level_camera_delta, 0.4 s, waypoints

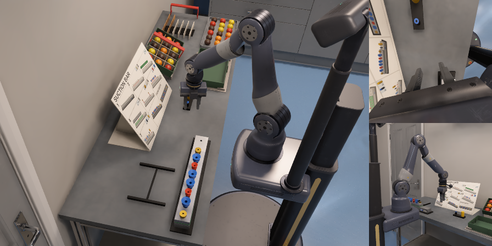R 81 1091 1203, -1 100 -1, 100 1 5, 44. Base. Camera 1213, 3 71 71, 100 -5 0

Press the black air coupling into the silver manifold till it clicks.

R491551624502500499500 B500500500
